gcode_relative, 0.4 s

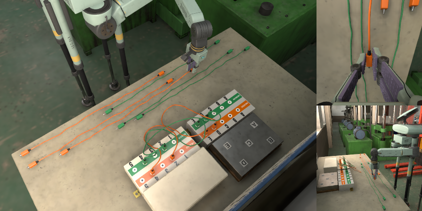R 590 269 57, -3 0 -100, -100 -1 3, 13. Base. Camera 1114 -344 1009, -41 32 -86, 60 80 1

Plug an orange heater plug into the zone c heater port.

G91 G1 X13.2 Y-8.8 Z27.5 A-15.9 B2.6 C1.0 S0.3
